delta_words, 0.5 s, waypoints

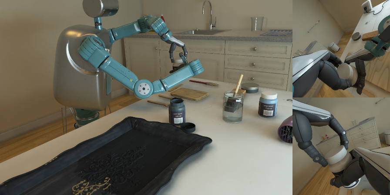R 146 347 1398, -71 37 60, 65 0 76, 54, tips 16 11 126, 20 88 128, 4 73 126. L 161 282 1385, 1 100 0, -95 1 -30, 51, tips 16 -13 125, 21 -79 125, 4 -78 125. Camera 1220, -2 34 94, 100 7 0

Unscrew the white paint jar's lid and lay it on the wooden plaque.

R right 1 up 1 tipaway 0 close 16t499521499i500487500m500491496 L up 1 tipaway 0 open 6t500504500i500497500m500497500
